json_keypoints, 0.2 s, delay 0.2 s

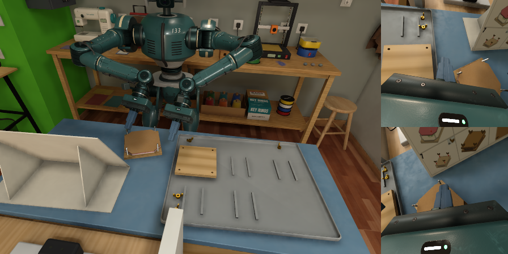R 558 -59 107, 72 -20 -66, -27 -96 0, 0. L 599 121 102, 72 -19 -67, -26 -97 -1, 0. Base. Camera 1227 251 620, -80 -8 -59, -11 99 3
{"right": {"points": [471.2, -35.4, 186.6, 560.7, -49.8, 107.4, 555.4, -69.1, 107.3]}, "left": {"points": [512.9, 143.5, 182.8, 596.3, 111.0, 102.2, 601.6, 130.3, 102.4]}, "base": [0.0, 0.0, 0.000]}

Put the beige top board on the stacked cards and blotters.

{"right": {"points": [471.6, -35.7, 186.3, 561.2, -49.9, 107.1, 555.9, -69.2, 107.1]}, "left": {"points": [512.8, 142.6, 182.6, 596.2, 110.3, 101.9, 601.4, 130.0, 102.1]}, "base": [-0.9, 4.9, 0.047]}
